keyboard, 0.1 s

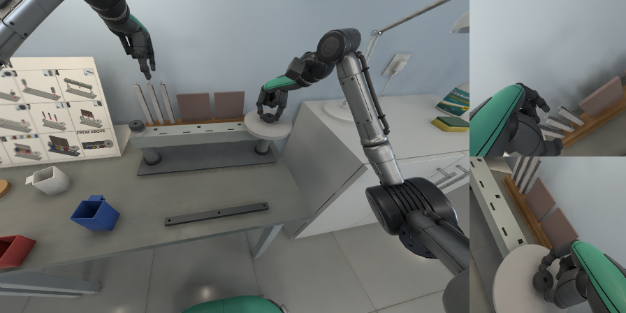R 116 258 417, 1 100 0, -66 1 75, 9, tips 0 30 124, 27 65 125, 7 44 72, -10 41 64, -22 41 58. L -237 168 491, 0 100 0, 14 0 -99, 31, tips 15 -15 124, 15 -78 125, 6 -43 74, -10 -40 66, -21 -39 60. Base. Head -8 30. Camera 415, 3 73 68, 100 -4 0

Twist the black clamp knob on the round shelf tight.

R> x9 thumb 2 0 0 index -2 0 0
